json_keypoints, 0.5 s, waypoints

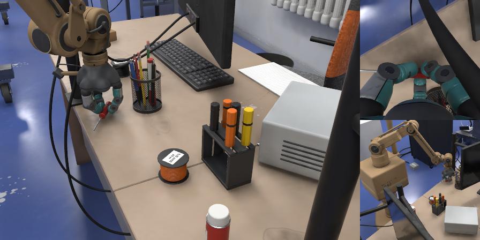R 491 401 32, 0 0 -100, 78 62 0, 14, tips 0 -15 116, 11 7 119, -20 12 121. Camera 415 -420 468, 29 81 -52, 94 -34 -1
{"arm": {"points": [491.2, 401.1, 151.8, 477.8, 390.4, 31.8, 504.2, 411.3, 31.7], "thumb": [0.0, -15.0, 116.2], "index": [11.4, 6.6, 118.6], "middle": [-20.5, 11.8, 121.1]}}

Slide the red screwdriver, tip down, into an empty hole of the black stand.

{"arm": {"points": [491.1, 400.9, 170.7, 483.1, 394.5, 50.7, 498.8, 406.9, 50.7], "thumb": [0.0, -12.0, 114.3], "index": [2.8, 1.8, 112.0], "middle": [-4.9, 3.5, 109.8]}}
